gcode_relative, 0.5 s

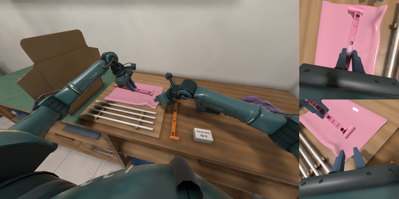R 526 83 61, 42 57 -71, 80 -60 0, 24. L 568 245 74, 24 -38 -89, -96 6 -28, 15. Base. Head 15 42. Camera 110 22 431, 72 19 -67, 26 -97 0

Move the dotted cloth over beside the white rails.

T1 G91 G1 X-1.5 Y-1.3 Z10.6
T2 G91 G1 X12.3 Y-6.3 Z-21.1 A2.0 B14.4 C2.7 S0.0
